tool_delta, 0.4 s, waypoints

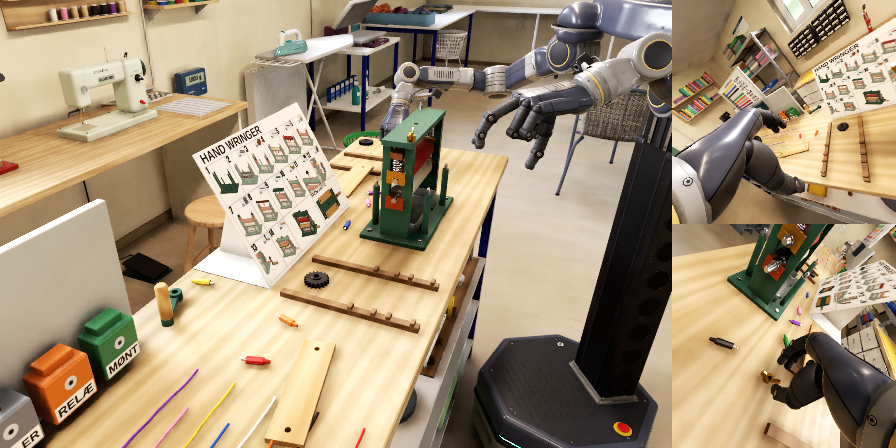R 188 541 1490, 0 100 0, -35 0 -93, 32, tips 15 24 124, 23 70 125, 6 70 126, -10 40 66, -21 39 59. L 275 284 792, -41 91 -4, 90 42 10, 86, tips 15 4 124, 24 -97 125, 6 -98 126, -10 -40 66, -21 -39 59. Base. Camera 600, 0 47 88, 100 0 0

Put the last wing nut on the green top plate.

R500500543500500499501t500499500i500500500m500500499r500500500l500499500 L500500500500500500499t500501500i500500500m500500500r500500500l500500500 B500500500
